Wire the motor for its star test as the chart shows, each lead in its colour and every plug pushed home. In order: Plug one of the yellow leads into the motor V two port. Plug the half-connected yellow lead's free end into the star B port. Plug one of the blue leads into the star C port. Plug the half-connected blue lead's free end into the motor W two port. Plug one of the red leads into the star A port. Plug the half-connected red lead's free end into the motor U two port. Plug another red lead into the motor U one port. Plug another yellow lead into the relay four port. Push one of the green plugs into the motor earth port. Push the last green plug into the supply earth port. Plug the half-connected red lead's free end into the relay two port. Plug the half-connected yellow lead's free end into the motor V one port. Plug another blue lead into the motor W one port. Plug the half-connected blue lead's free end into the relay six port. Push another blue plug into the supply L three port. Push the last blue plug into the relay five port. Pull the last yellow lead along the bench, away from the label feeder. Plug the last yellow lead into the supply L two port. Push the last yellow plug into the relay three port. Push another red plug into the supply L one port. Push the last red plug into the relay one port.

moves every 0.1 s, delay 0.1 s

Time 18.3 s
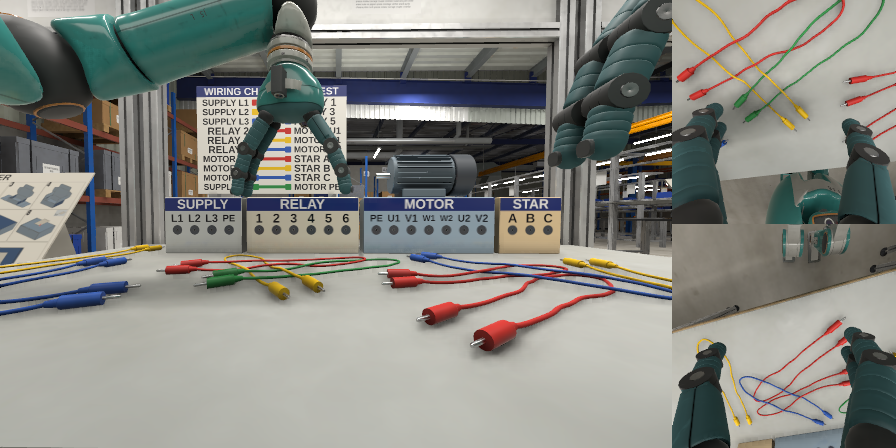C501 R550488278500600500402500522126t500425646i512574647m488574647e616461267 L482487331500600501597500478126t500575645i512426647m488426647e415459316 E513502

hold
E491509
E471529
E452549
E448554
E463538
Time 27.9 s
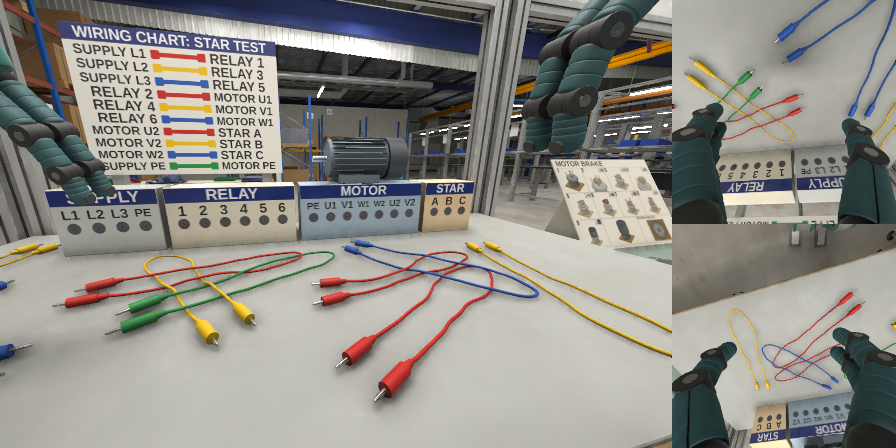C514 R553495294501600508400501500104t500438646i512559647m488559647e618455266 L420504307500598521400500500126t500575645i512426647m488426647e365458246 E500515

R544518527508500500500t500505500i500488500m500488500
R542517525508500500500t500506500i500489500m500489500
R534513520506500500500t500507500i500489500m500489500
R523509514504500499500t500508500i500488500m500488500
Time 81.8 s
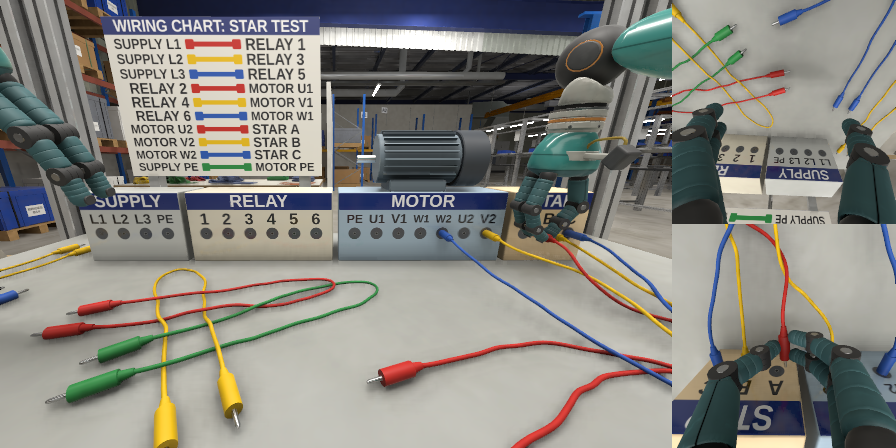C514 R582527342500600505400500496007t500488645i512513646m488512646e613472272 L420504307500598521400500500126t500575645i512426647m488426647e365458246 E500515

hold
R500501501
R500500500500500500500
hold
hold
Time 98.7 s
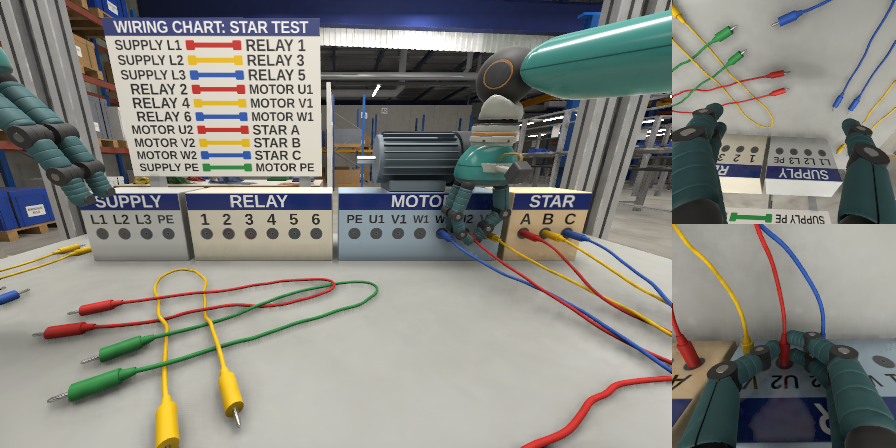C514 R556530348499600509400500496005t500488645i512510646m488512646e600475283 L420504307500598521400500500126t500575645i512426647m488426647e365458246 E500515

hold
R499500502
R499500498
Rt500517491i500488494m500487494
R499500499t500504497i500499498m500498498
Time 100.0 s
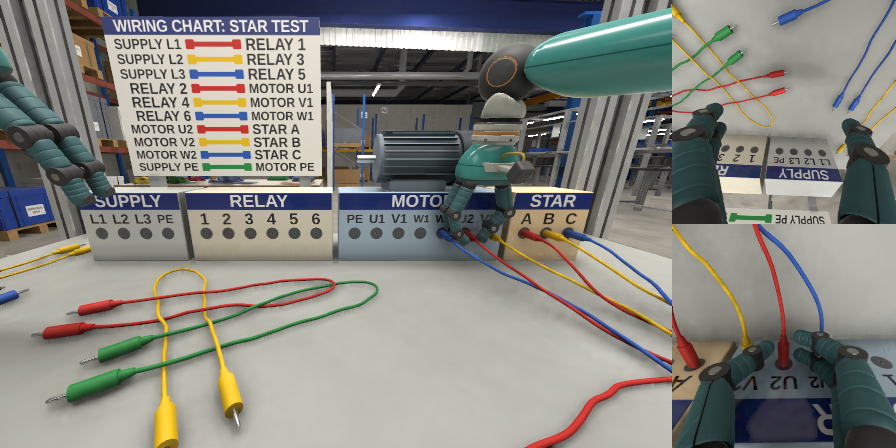C514 R556529347499599510400499496020t500481645i512518646m488518647e601475282 L420504307500598521400500500126t500575645i512426647m488426647e365458246 E500515

R481478491499487499500t500499500
R464483486499475499500
R453489483498468499500
R450493481498466498500
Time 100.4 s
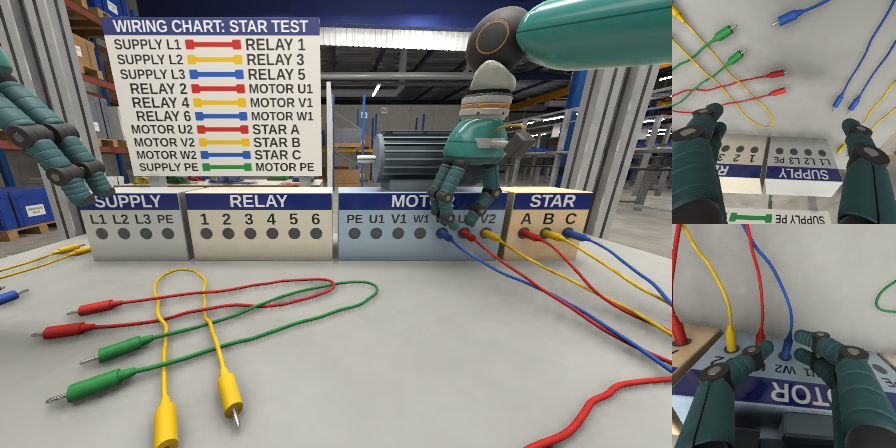C514 R546521343497600509404500471022t500480645i512519646m488519647e599472284 L420504307500598521400500500126t500575645i512426647m488426647e365458246 E500515

R450496481498465498500
R450498482498465498500e473497513
R450499481498465498500e470496513
R450499481499465498500
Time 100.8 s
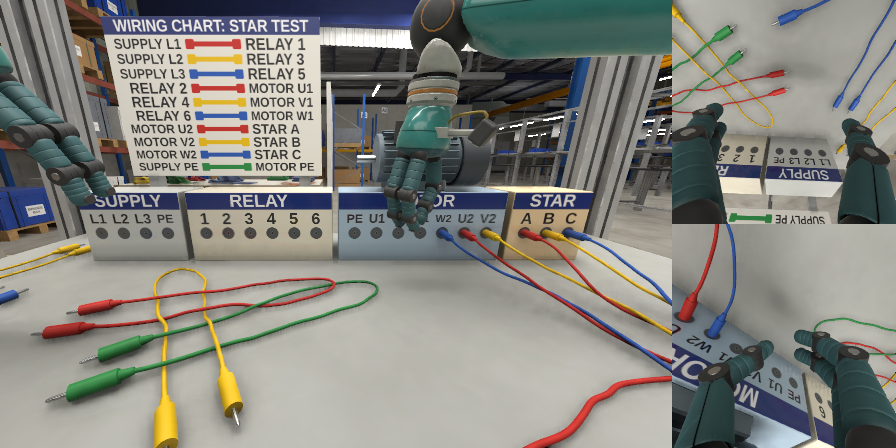C514 R524519335496600505431501427022t500480645i512519646m488519647e588471289 L420504307500598520400500500126t500575645i512426647m488426647e365458246 E500515

R450498482499466498500
R450499482499466498500
R450500481499465498500
R450500481500465497500
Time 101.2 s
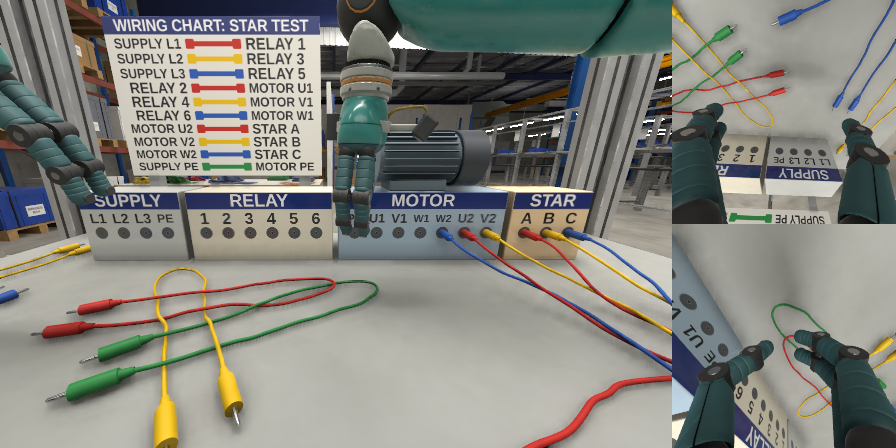C514 R503519327497600501476501403022t500480645i512519646m488519647e573470294 L420504307500598521400500500126t500575645i512426647m488426647e365458246 E500515

R451501481500465497500
R452500482500466498500
R461501485500473498500
R474500490501482499500e476494498
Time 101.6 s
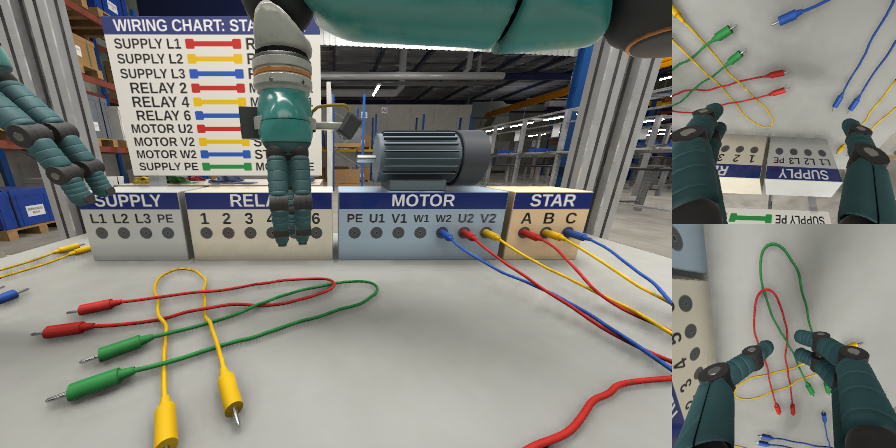C514 R482519319500600500527500404022t500480645i512519646m488519647e554469295 L420504307500598520400500500126t500575645i512426647m488426647e365458246 E500515

R487500495501491500500
hold
hold
R501500500500500500500
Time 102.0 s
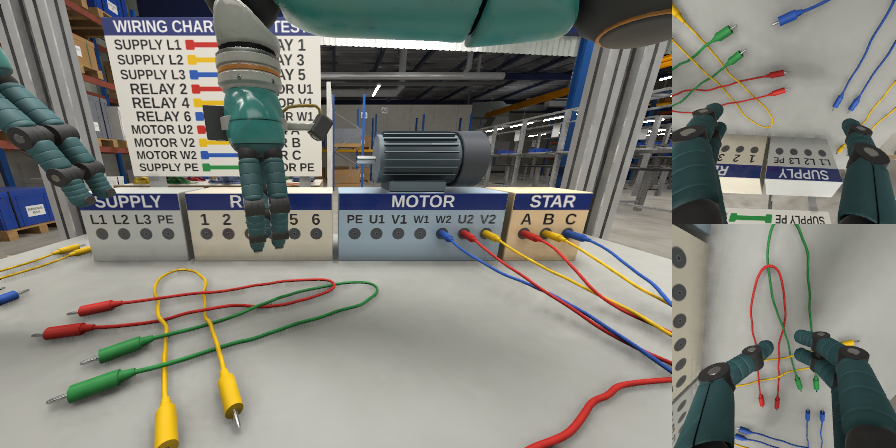C514 R477519317500600501538501407022t500480645i512519646m488519647e547468295 L420504307500598520400500500126t500575645i512426647m488426647e365458246 E500515

R500500500
B500503500
B500508500
B500513500
B500518500
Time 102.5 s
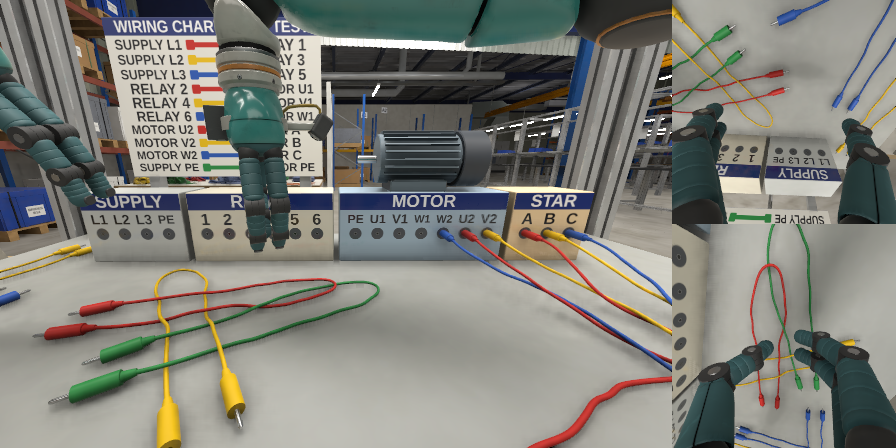C514 R477519317500600501538501407022t500480645i512519646m488519647e547468295 L420504307500598521400500500126t500575645i512426647m488426647e365458246 E500515

B500523501
B499527501
B499530500
B500533500
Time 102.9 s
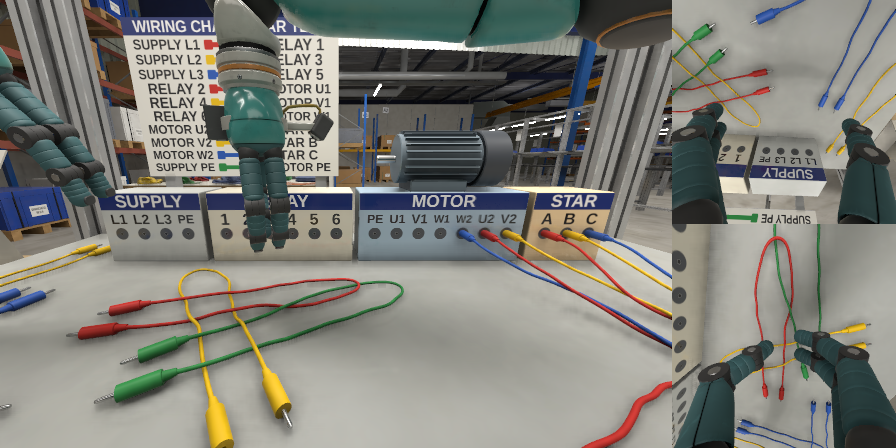C514 R477519317500600501538501407022t500480645i512519646m488519647e547468295 L420504307500598521400500500126t500575645i512426647m488426647e365458246 E500515

B500536501
B500537501
B500537500
B500536500
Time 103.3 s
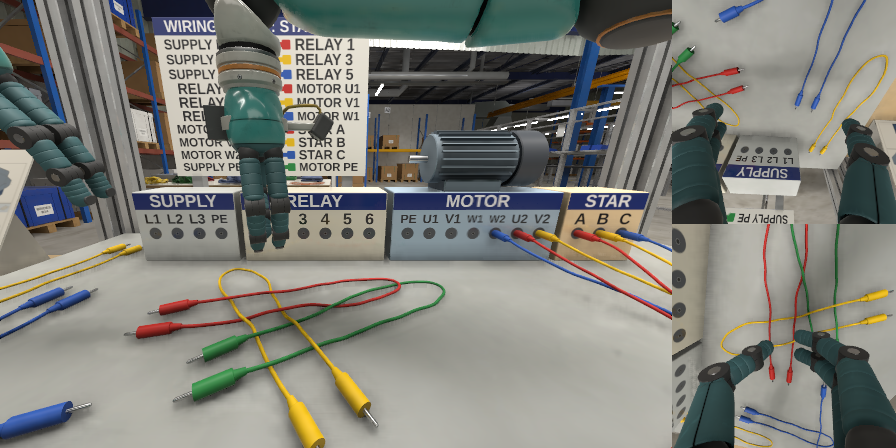C514 R477519317500600501538501407022t500480645i512519646m488519647e548468295 L420504307500598520400500500126t500575645i512426647m488426647e365458246 E500515

B499535501
B499533501
B500531500
B500527500
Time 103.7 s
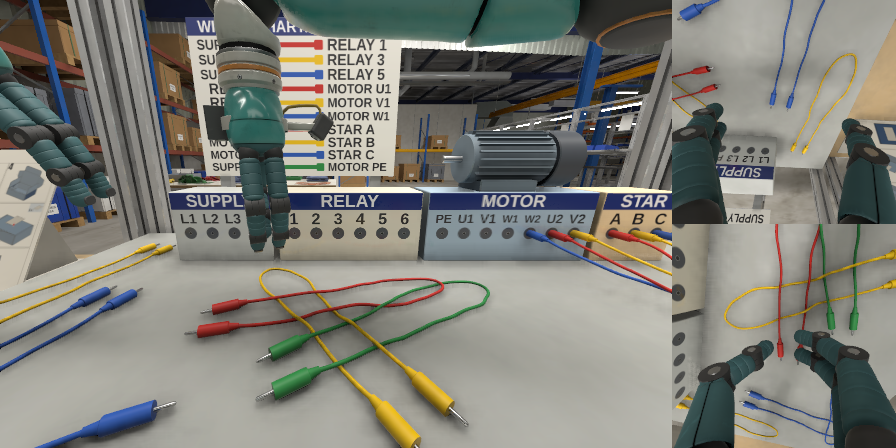C514 R477519317500600501538501407022t500480645i512519646m488519647e548468295 L420504307500598521400500500126t500575645i512426647m488426647e365458246 E500515

B500523501
B500518501
B500514500
B500508500
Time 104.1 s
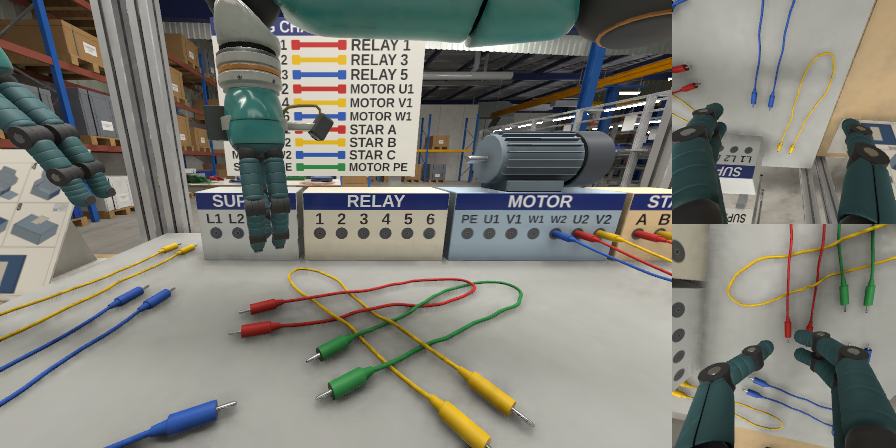C514 R477519317500600501538501407022t500480645i512519646m488519647e548468295 L420504307500598521400500500126t500575645i512426647m488426647e365458246 E500515

hold
hold
hold
hold
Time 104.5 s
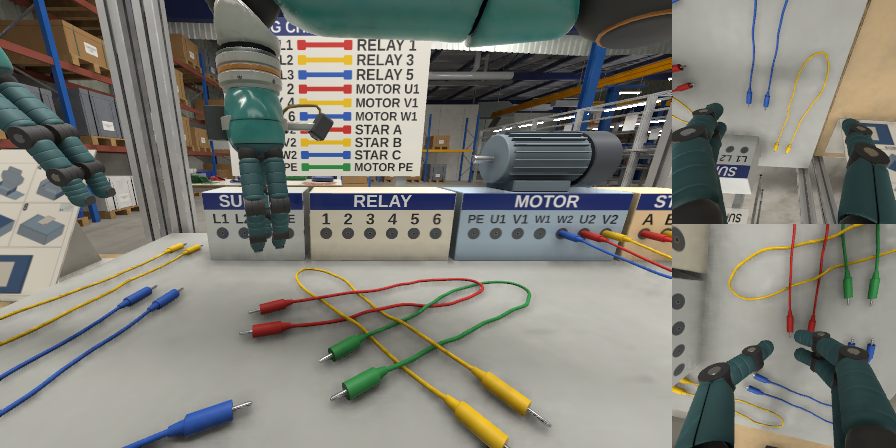C514 R477519317500600501538501407022t500480645i512519646m488519647e547468295 L420504307500598521400500500126t500575645i512426647m488426647e365458246 E500515

hold
R500512499
R500523498499500500500
R500527498
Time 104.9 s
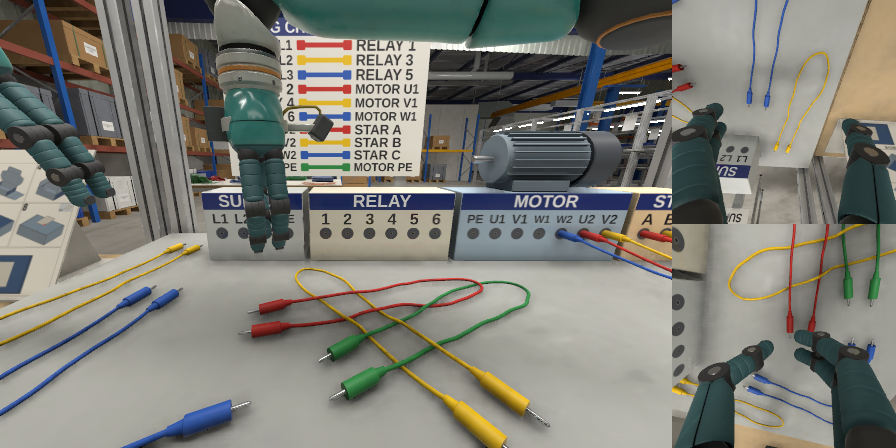C514 R477521317500600501538501407022t500480645i512519646m488519647e548469295 L420504307500598521400500500126t500575645i512426647m488426647e365458246 E500515

R499522498
R499513498
hold
hold
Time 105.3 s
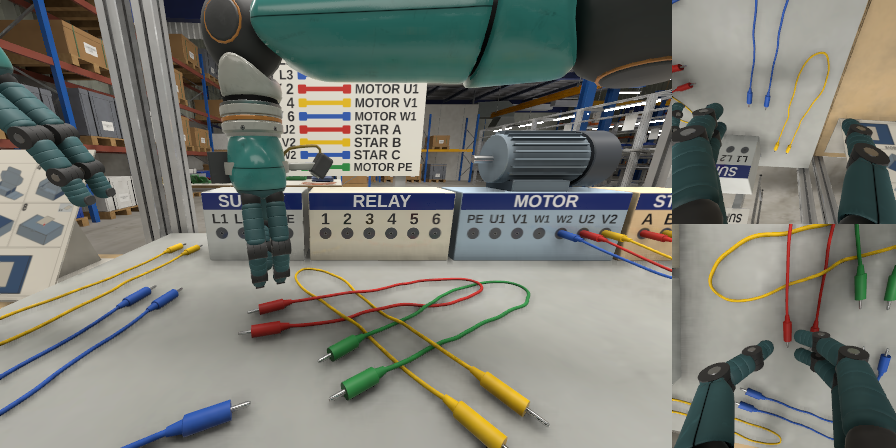C514 R477530316500600500538500407022t500480645i512519646m488519647e548475294 L420504307500598520400500500126t500575645i512426647m488426647e365458246 E500515

hold
R501506499
R502512499500501501500
R503515499500502501500
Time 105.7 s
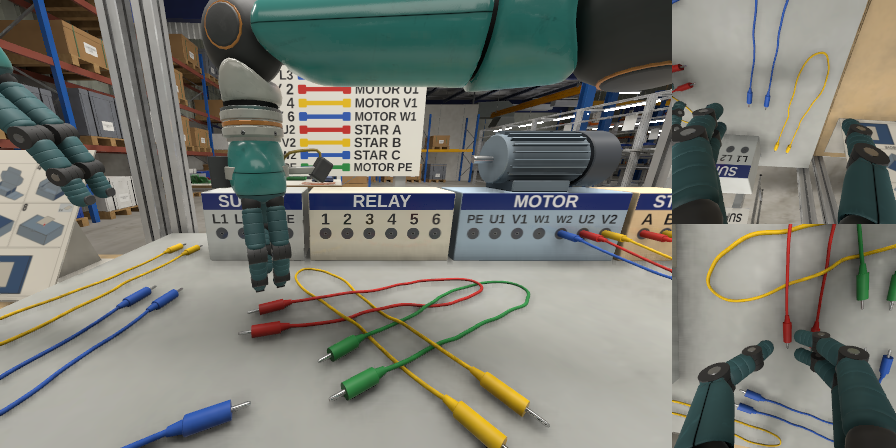C514 R477532316500600500538500407022t500480645i512519646m488519647e548475294 L420504307500598521400500500126t500575645i512426647m488426647e365458246 E500515

R503515499500502500500
R502516498
R501516499
R500512499
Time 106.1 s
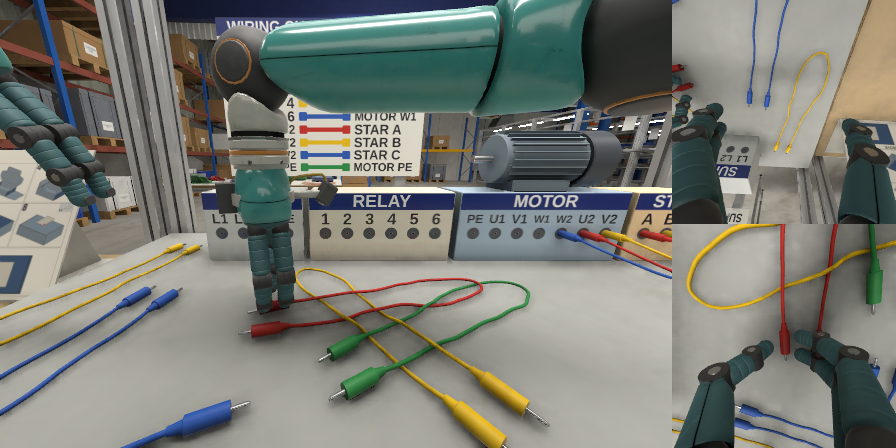C514 R478538315500600500535500406022t500480645i512519646m488519647e549479294 L420504307500598521400500500126t500575645i512426647m488426647e365458246 E500515

R500508500
hold
hold
hold
Rt500504500i500496500m500497500
